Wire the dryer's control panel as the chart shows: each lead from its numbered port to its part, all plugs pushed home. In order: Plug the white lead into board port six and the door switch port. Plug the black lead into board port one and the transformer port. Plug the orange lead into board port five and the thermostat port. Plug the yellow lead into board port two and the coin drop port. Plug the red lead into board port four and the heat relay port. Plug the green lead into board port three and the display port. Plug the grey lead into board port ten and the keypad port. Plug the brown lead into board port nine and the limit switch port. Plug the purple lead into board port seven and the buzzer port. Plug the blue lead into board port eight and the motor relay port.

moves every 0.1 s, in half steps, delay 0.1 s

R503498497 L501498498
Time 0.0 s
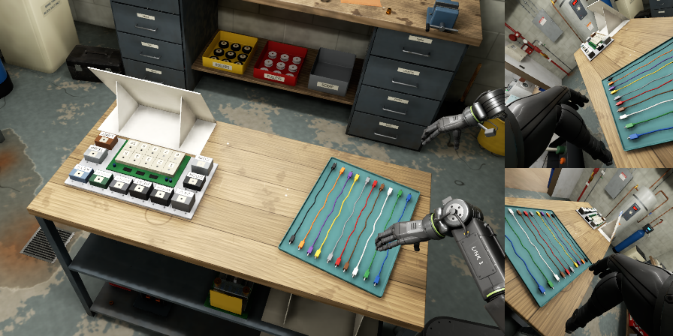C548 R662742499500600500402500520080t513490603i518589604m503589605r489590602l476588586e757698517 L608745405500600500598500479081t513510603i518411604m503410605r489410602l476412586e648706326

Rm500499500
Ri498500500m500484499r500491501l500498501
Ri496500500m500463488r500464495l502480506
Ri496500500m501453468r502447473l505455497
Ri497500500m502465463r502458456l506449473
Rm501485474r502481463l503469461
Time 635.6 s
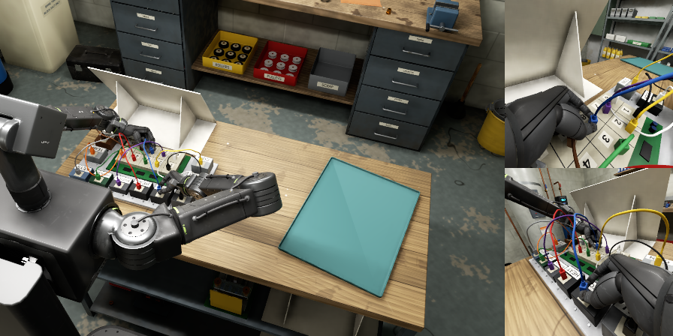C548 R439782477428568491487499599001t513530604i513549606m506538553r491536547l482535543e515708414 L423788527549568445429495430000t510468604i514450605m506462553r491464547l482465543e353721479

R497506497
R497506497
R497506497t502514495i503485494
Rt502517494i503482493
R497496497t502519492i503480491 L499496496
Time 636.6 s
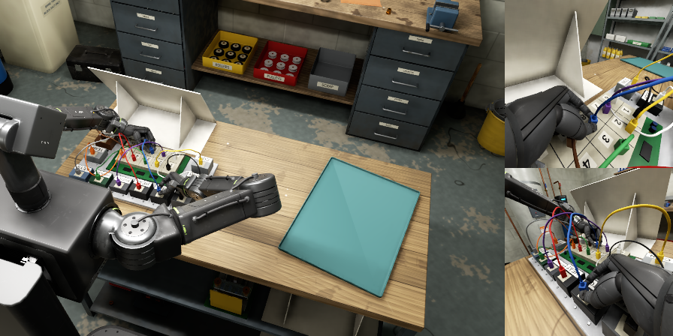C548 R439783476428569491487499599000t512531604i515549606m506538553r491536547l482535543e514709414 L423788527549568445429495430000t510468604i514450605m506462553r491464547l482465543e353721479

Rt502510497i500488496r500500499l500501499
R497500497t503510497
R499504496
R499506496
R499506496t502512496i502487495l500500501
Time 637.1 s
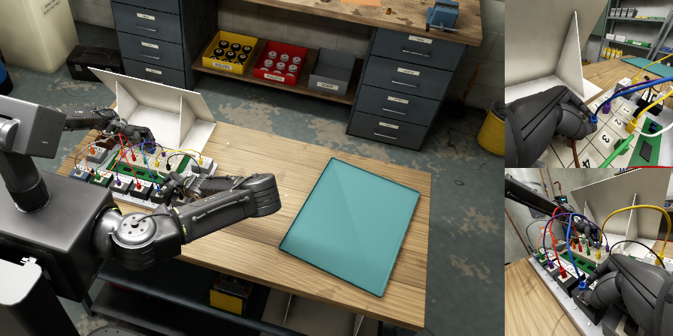C548 R439783477428568491487499599001t513530604i514549606m506538553r491536546l481536542e514709414 L423788527549568445429495430000t510468604i514450605m506462553r491464547l482465543e353721479

R499508496t502514495i502485494
R499510496t502517494i503483493
R499510496t502519493i503481492
R498510494t501521491i502479490
R498510494t501523489i501477488
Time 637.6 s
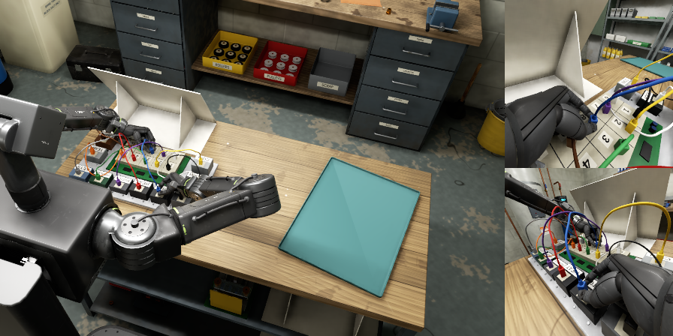C548 R439784477428568491487499599000t515530604i516549606m506538553r491536546l481536543e514710414 L423788527549568445429495430000t510468604i514450605m506462553r491464547l482465543e353721479

R498512494500500500500t501523490
R498512494t501522490
R496514495
R496514495 L497496497
R496514495
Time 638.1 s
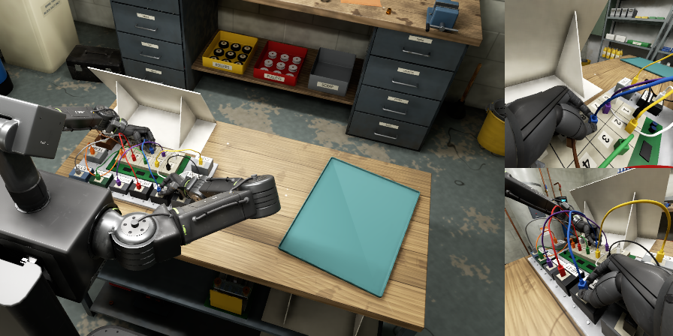C548 R439785477427568491487498599000t515531604i515549605m506538553r491536546l481536543e514710414 L423788527549568445429495430000t510468604i514450605m506462553r491464547l482465543e353721479

hold
hold
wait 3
R496512495498500501500
R496510495499500496500
R496510493498500494500
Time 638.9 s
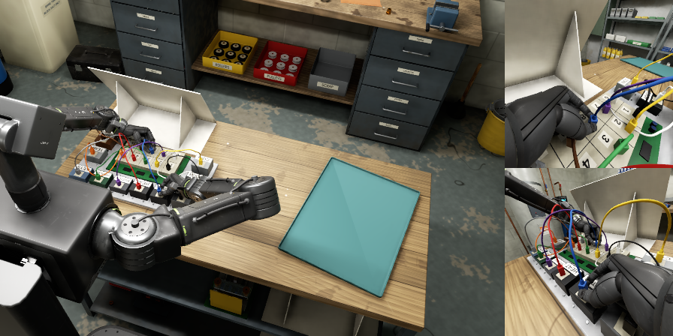C548 R440785477428569492487498599000t515531604i514549605m506538553r491536546l481536542e514711414 L423788527549568445429495430000t510468604i514450605m506462553r491464547l482465543e353721479

R496510493500500492500t499522490
R496508493499500490500
R498508494501500489500
R498508494499500490500
R498510494
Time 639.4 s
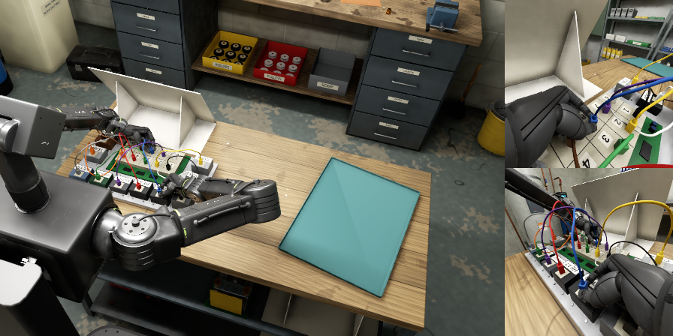C548 R440785477432573492486498599000t515531604i514549605m506538553r491536546l481536543e515713412 L423788527549568445429495430000t510468604i514450605m506462553r491464547l482465543e353721479

hold
R498512494
hold
hold
hold
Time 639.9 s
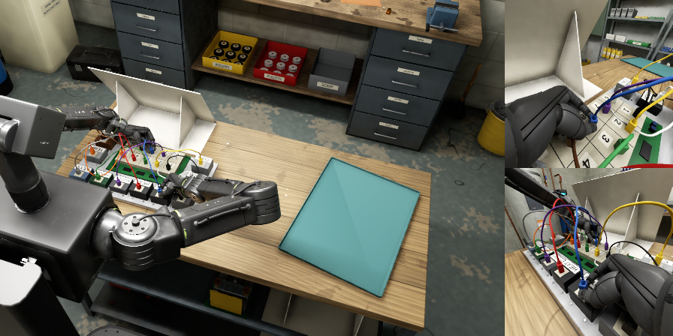C548 R440785477434574492486498599000t515531604i515549605m506538553r491536546l481536543e515713412 L423788527549568445429495430000t510468604i514450605m506462553r491464547l482465543e353721479

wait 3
R498508494
R496504495
R496500495
R498496494
R498492494
R498490494
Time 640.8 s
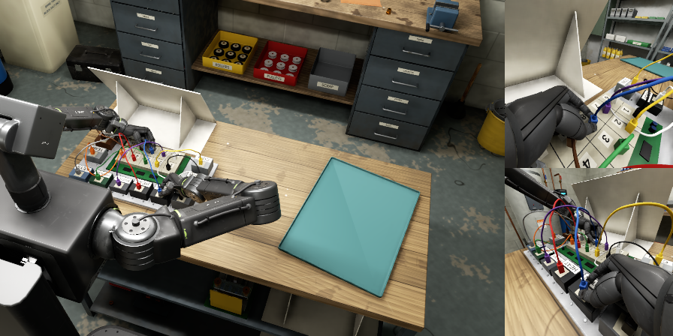C548 R440785477434575492486499599000t514531604i514549605m506538553r491536546l481536543e515713412 L423788527549568445429495430000t510468604i514450605m506462553r491464547l482465543e353721479

hold
L498496494
R499494496
hold
hold
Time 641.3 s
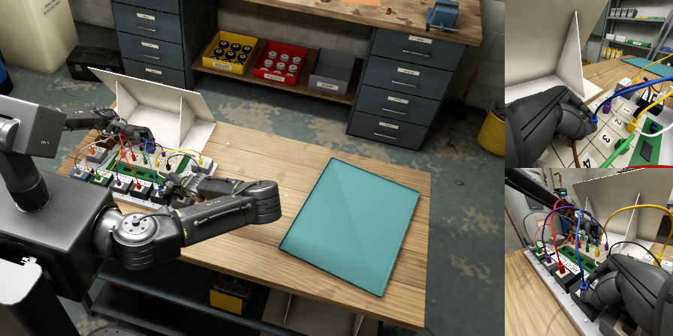C548 R439784476434575491486499599000t511531604i514549605m506538553r491536546l481536543e515712412 L423788527549568445429495430000t510468604i514450605m506462553r491464547l482465543e353721479

hold
hold
R499498496t505521491
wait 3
Rt503514495i502485494 Lt505479491i504522490
Rt500502499i500497499 Lt504489496i502512495m500501503r500502502l501501502
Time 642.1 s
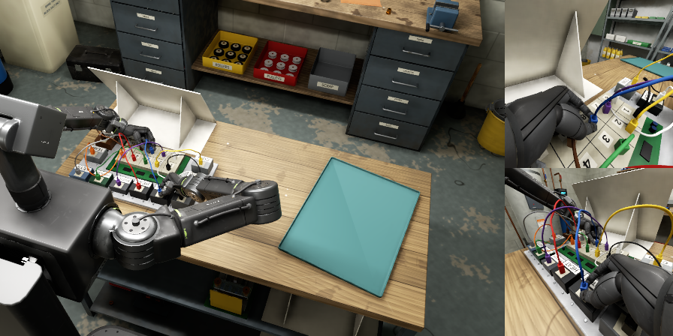C548 R439785476434575491486499599000t512531604i514549605m506538553r491536546l481536543e515712412 L423788527549568445429495430000t510468604i514450605m506462553r491464547l482465543e353721479

Rt500499500i500501500 Lt503503500i500499499m500503505r500503504l501503503
Rt500499500i500501500 Lt503510501i500493500m500501508r500502507l501502506
Rt500498500i500501500 Lt503511501i499492500
Rt500498500i499502500 Lt501510500i499493500r500500504l500500503
Rt500492500i499507499m500499503r500499502l500500501 Li499498500m500500502
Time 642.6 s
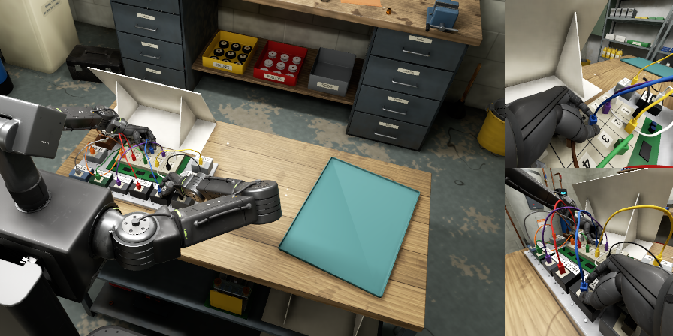C548 R440784476434575492486499599003t511529604i514552606m506538553r491536546l481536543e515712412 L423788527549568445429495430009t513476605i513444605m506464560r491466553l482467548e353721479

Rt501493500m500500505r500499503l501498504 Lt500501500r500500501l500500501
Ri499503500m500500505r500498506l501499503 Li500501500
Rm499500505r500500504l501498504 Lt499498500
Rm499500504r500500502l500500502
Rm500500502r500500502
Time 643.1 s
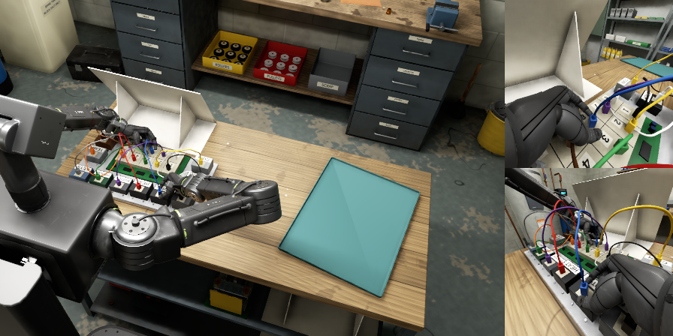C548 R440784476434575491486499599013t512522604i513558606m506537558r491534552l482534547e515712412 L423788527549567445429495430015t513480605i512442605m506464562r491466555l482467550e353721479

R497498499m500500502l500500501 L497496497t500499500
R499492498 L497492497t500499500
R499482498r500500502l500500501 L495484497
R501466497m500500501l500500501 L493472498
R503450495 L491456497
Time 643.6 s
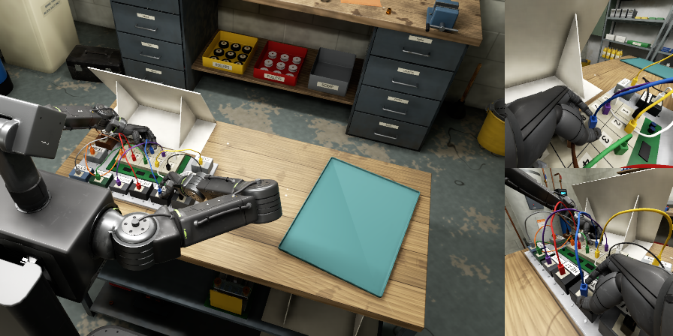C548 R440783476434575492486499599013t512521604i513558606m505537561r492534554l482534549e516711412 L422787527549567445429495430013t512479604i512442605m506464562r491466555l482467550e352720480

R503436491r500499501l501499501 L488440495
R502426487 L487428492
R502418487 L486422488
R503416484500500500500 L486420483
R503414484 L486420481503500501500
